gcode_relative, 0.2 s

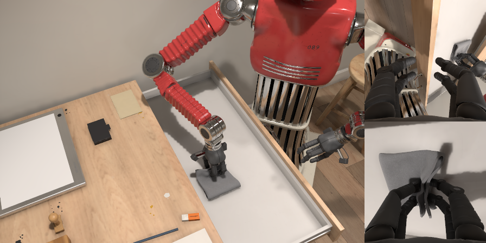R 456 -181 560, 9 9 -99, -70 -70 -13, 4, tips 18 -7 146, 18 13 146, -18 11 147, -18 -9 145. L 327 137 638, 16 -57 -81, 60 -60 53, 40, tips 18 28 146, 18 -28 146, -18 -28 146, -18 28 147. Camera 1215 30 1793, -59 -26 -76, -35 93 -4

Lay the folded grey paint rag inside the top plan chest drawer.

T1 G91 G1 X-1.6 Y-2.1 Z-0.2 A0.0 B0.0 C0.0 S17.6
T1 M100 (thumb) -0.4 -36.3 11.5
T1 M100 (index) 0.0 41.0 18.0
T1 M100 (middle) 0.0 42.6 19.0
T1 M100 (ring) 0.0 -42.2 18.1
